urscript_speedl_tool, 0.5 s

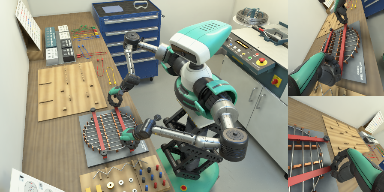R -152 903 1046, 0 100 -1, -92 0 39, 21, tips 15 29 124, 24 65 125, 6 66 125, -10 42 56, -22 42 51. L -48 902 744, 0 100 -1, 79 -1 -61, 20, tips 15 -29 124, 24 -63 125, 5 -65 125, -10 -42 56, -22 -42 51. Base. Camera 965, 1 63 78, 100 -1 0

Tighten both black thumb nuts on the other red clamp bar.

speedl(in_tool([0.001, -0.002, 0.000, 0.00, 0.01, 1.57]), a=5) # right
rq_move(198) # right
set_thumb([-0.004, -0.048, 0.017]) # right
set_index([0.004, 0.023, 0.006]) # right
set_middle([0.001, 0.025, 0.009]) # right
set_ring([0.000, 0.001, -0.001]) # right
set_little([0.000, 0.000, 0.000]) # right
speedl(in_tool([0.000, 0.000, 0.000, 0.01, 0.00, 1.56]), a=5) # left
rq_move(203) # left
set_thumb([-0.002, 0.050, 0.018]) # left
set_index([0.004, -0.025, 0.008]) # left
set_middle([0.000, -0.029, 0.012]) # left
set_ring([0.001, 0.000, -0.002]) # left
set_little([0.000, 0.000, 0.000]) # left
set_base([0.000, 0.000, 0.000])
